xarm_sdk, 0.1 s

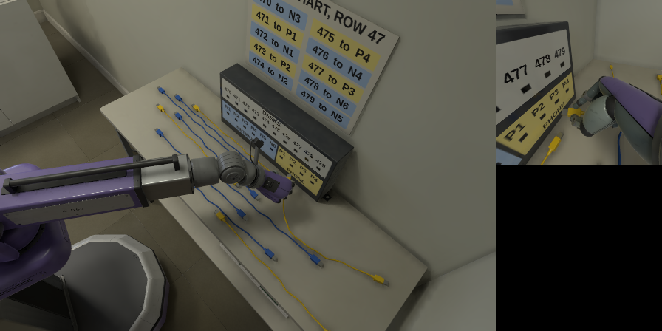R 766 -225 89, 58 26 -77, 40 -92 -1, 0, tips 15 36 121, 22 59 122, 7 33 70, -8 28 64, -17 31 57. Base. Camera 379 -552 873, 33 46 -82, 85 -52 5
arm.set_servo_cartesian([765.6, -225.2, 89.4, -179.4, -39.8, 23.2])
arm.set_gripper_position(0)
arm.move_thumb(14.8, 36.0, 121.1)
arm.move_index(21.6, 59.1, 122.1)
arm.move_middle(6.7, 32.7, 69.9)
arm.move_ring(-7.6, 28.4, 64.5)
arm.move_little(-16.5, 30.9, 56.6)
base.move(0.0, 0.0, 0.0)

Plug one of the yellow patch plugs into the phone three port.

arm.set_servo_cartesian([779.1, -225.9, 90.6, -179.9, -40.2, 13.8])
arm.move_thumb(18.7, 55.0, 113.1)
arm.move_index(20.2, 37.1, 114.2)
arm.move_middle(6.7, 32.8, 69.9)
arm.move_ring(-7.9, 28.5, 63.6)
arm.move_little(-15.9, 31.0, 57.4)
base.move(-0.1, 0.2, 0.0)
